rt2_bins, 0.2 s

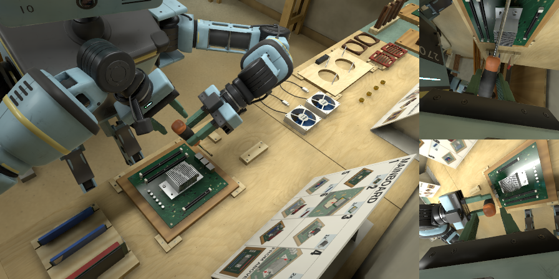R 404 27 251, 10 53 -84, -21 -81 -54, 48. L 414 69 186, -20 -79 -57, 97 -25 0, 32. Base. Camera 779 -249 721, -45 49 -75, 66 74 8

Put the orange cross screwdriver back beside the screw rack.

0 126 121 138 128 128 128 144 128 128 128 128 128 128 255 128 128 128
